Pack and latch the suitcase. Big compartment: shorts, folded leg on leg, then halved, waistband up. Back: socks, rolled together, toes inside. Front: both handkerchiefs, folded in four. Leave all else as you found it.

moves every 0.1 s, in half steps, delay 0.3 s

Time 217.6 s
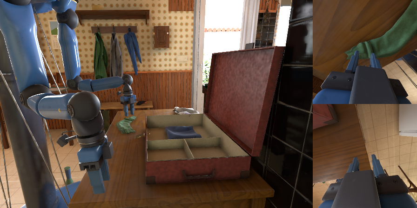C514 R458584355509600500500500400040e390528406 L453586528500600501427501432036e373529521

L498496500500476500500
L498498500500482500500
hold
hold
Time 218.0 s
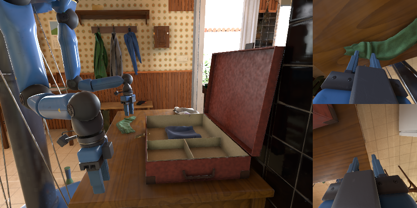C514 R458584355509600500500500400040e390528406 L453585528500600500447501415036e373529521

hold
L502502502506500497500
L505504505509500495500
L505508507515500494500
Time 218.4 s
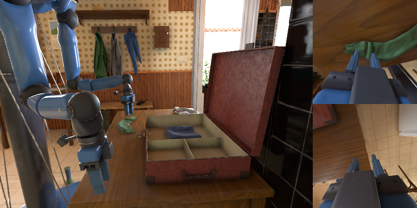C514 R458584355509600500500500400040e390528406 L453585528500600501454501411036e373529521

L505510509519500491500
L505510509519500489500
L505510509519500489500
L505514507515500492500
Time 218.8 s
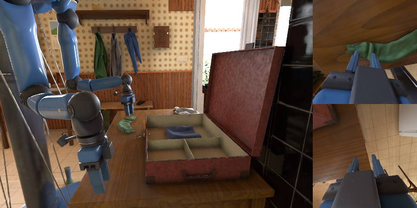C514 R458584355509600500500500400040e390528406 L453586529503600508454508411036e371529521

L503518506511500494500
L501518504
L500516502
hold
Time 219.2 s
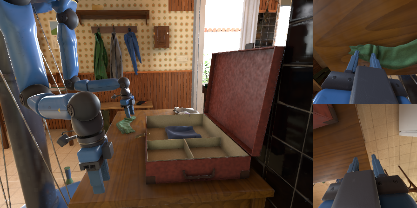C514 R458584355509600500500500400040e390528406 L455589530510597521455523414036e368529522

L500502500
hold
hold
L503502504
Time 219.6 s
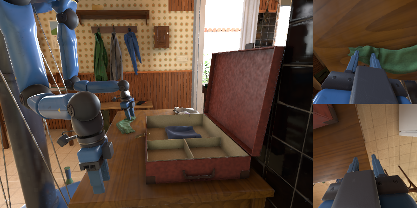C514 R458584355509600500500500400040e390528406 L455592531511597523456526414036e368529522

L505502507
L505500509
L506500511
L506500513
L506500513498500500500
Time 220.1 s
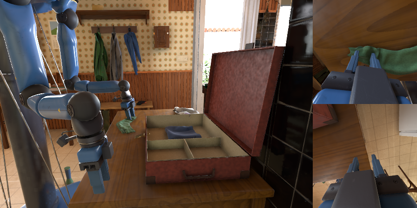C514 R458584355509600500500500400040e390528406 L455592532511597523456526414036e369529522

L504500510
L503500508
hold
hold
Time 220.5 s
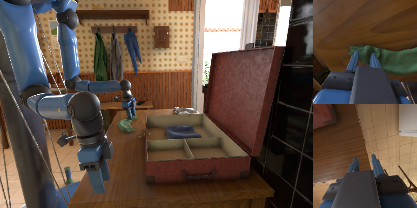C514 R458584355509600500500500400040e390528406 L457592535511597522456525414036e370529521

hold
L500502500496500503509
L502504502491500505500
L502506502485500508500
L502506502481500509500
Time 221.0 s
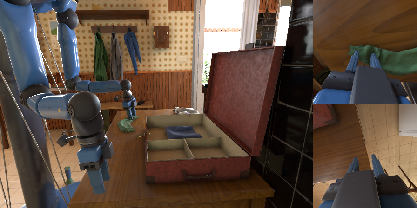C514 R458584355509600500500500400040e390528406 L457592535511597522456525414036e370529521

L503506504481500509500
L503506504483500509500
L503506504487500508500
L500504502491500505500
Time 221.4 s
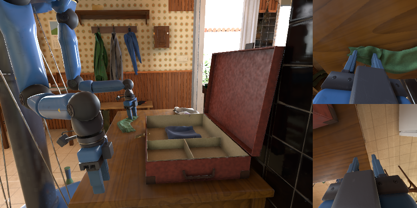C514 R458584355509600500500500400040e390528406 L457593536506599512455513412045e374529521

L500502502
hold
hold
hold
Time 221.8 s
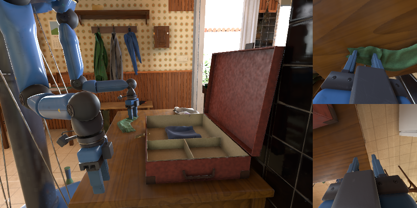C514 R458584355509600500500500400040e390528406 L458594536500600501454501411045e379529522

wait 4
L500502500
hold
hold
L500502500500500500490
L500502500500500500490
L500502500500500500490
hold
L500500502502500500490
L500502502502500500490
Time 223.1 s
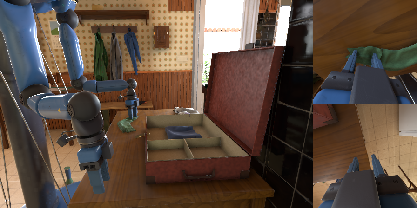C514 R458584355509600500500500400040e390528406 L458594536500600500454500411045e379529522

L500502500500500500490
L500502500500500500490
L500502500500500500492
L500500500500500500492
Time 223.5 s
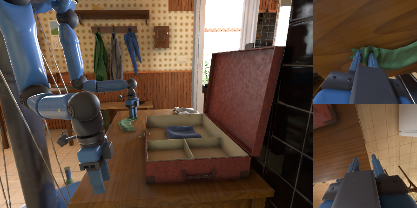C514 R458584355509600500500500400040e390528406 L458594536500600501454501411026e379529522

L500502500500500500492
L500502500
hold
hold
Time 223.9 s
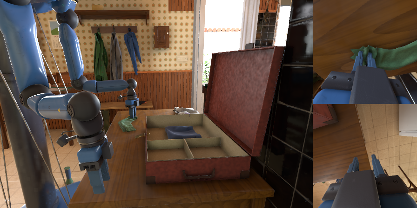C514 R458584355509600500500500400040e390528406 L458594536500600500454500411009e379529522

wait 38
L495480493
L491460483
L489450479
L489454479502502500500
L494472487
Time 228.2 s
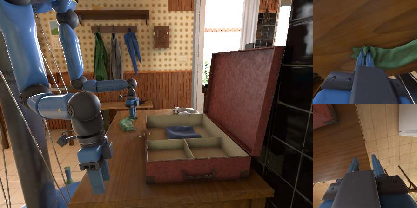C514 R458584355509600500500500400040e390528406 L457592536500600500454500411008e379529522

L497490496
hold
hold
hold
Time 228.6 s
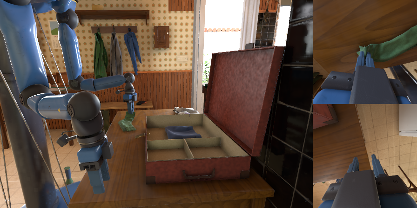C514 R458584355509600500500500400040e390528406 L455583532500600501453501412008e376529522

R498488500e500490500 L500490500e502490500
R498472500e500472500 L500472500e502472500
R500460500e500460500 L500460500e502460500
R500460500e500458500 L500458500e502458500
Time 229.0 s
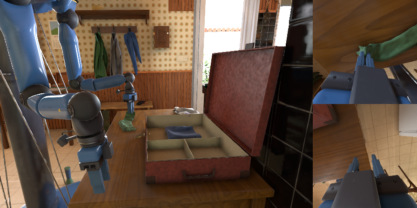C514 R458584355509600500500500400040e390528406 L455583532500600501453501412008e376529522

R500466500e500464500 L500466500e500464500
R500482500e500478500 L500482500e500478500
hold
hold
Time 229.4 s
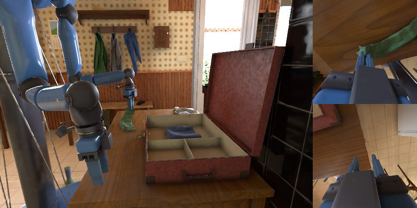C514 R458577355509600500500500400040e390521406 L456576532500600501453501412008e376522522

R500498500 L500498500
hold
hold
hold
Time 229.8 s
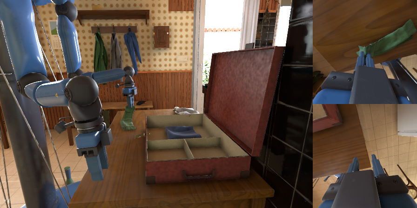C514 R458574355509600500500500400040e390518406 L456573532500600501453501412008e376519522

R500492500 L500492500
R500480500e500482500 L500480500e502482500
R500464500e500464500 L500464500e502464500
R500452500e500456500 L500452500e502456500
R498450500e500458500 L498450500e502458500
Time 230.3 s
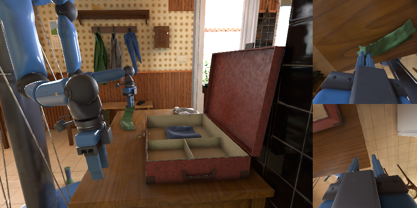C514 R458573355509600500500500400040e390518406 L456572532500600501453501412008e376519522

R500454500e500458500 L498454500e500460500
R500458500e502460500 L500458500e500460500
R500460500e502460500 L500460500e502460500
R500460500e500460500 L500460500e502460500
